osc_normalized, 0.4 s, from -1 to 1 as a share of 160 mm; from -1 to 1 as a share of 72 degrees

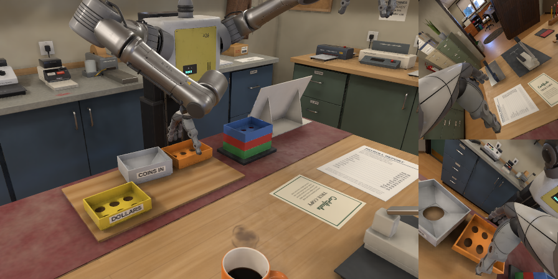R 440 -319 60, 0 -1 -100, -100 5 0, 104, tips 8 -14 131, 25 117 133, 7 117 133, -11 117 129. L 749 61 454, 0 0 -100, -100 0 0, 104, tips 9 10 133, 25 -112 135, 6 -113 135, -11 -113 131. Camera 1186 -882 505, -68 61 -42, 67 75 1

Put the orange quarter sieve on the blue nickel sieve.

[0.005, 0.006, -0.126, 0.000, 0.000, 0.000, -0.85, 0.008, 0.063, 0.019, -0.003, -0.060, 0.022, 0.000, -0.070, 0.013, 0.000, -0.069, 0.014, 0.000, 0.000, 0.000, 0.000, 0.000, 0.000, -1.00, 0.000, 0.000, 0.000, 0.000, 0.000, 0.000, 0.000, 0.000, 0.000, 0.000, 0.000, 0.000]
